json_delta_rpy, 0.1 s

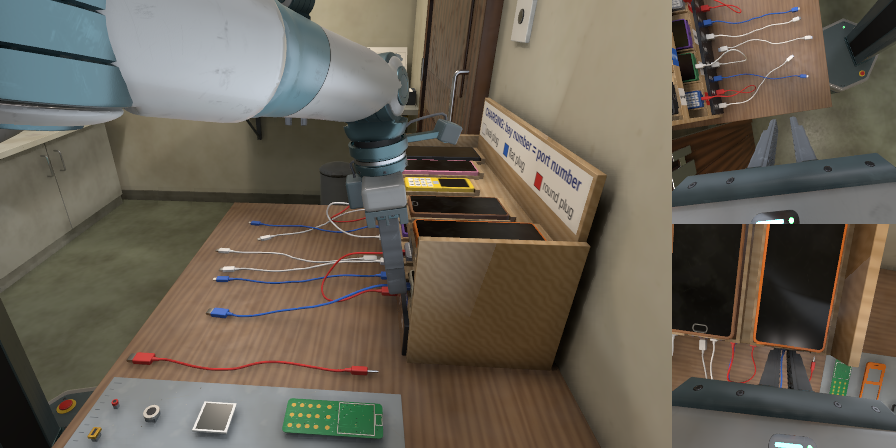R 692 -270 92, 17 -4 -98, -25 -97 0, 11. L 605 228 209, -5 -20 -98, -96 26 0, 24. Camera 524 -717 416, 16 88 -45, 98 -18 0

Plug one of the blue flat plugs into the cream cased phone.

{"right": {"position": {"x": -0.3, "y": -0.4, "z": -0.1}, "grip": 0.17}}
